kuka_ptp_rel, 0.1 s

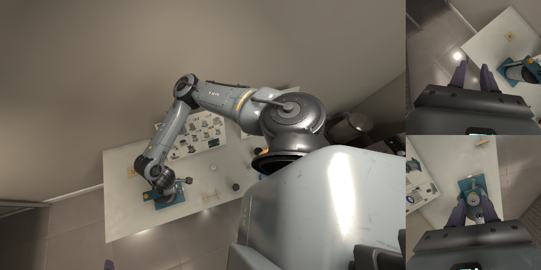R joints 61 34 -98 107 -73 -30 136, 338 -139 266, -1 0 -100, -41 91 0, 38. L joints 67 59 -105 118 -23 -40 -80, 470 196 344, 55 -21 -81, -36 -93 0, 34. Torso joints 737. Camera 174 -61 1050, 10 -43 -90, -97 -22 0

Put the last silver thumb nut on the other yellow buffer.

R: PTP_REL {A1 1.45, A2 -0.22, A3 -1.74, A4 0.11, A5 1.04, A6 0.99, A7 -11.28}
